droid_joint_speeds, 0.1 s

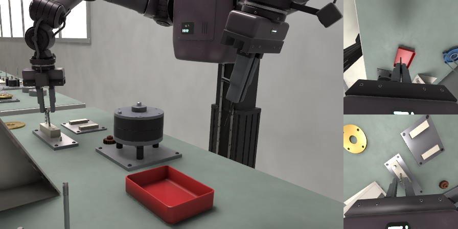R joints 107 27 -128 81 -66 20 -98, 546 -208 92, -6 -4 -100, -87 50 3, 19. L joints 143 70 -144 91 -81 29 24, 460 428 222, 4 -26 -97, 99 14 0, 5. Torso joints 776. Base. Camera 855 725 293, -64 -74 -22, -76 65 4

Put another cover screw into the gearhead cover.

[0.00, 0.00, 0.00, 0.00, 0.00, 0.00, 0.00, 0.83, 0.00, 0.00, 0.00, 0.00, 0.00, 0.00, 0.00, 1.00, 0.000, 0.000, 0.000, 0.00]
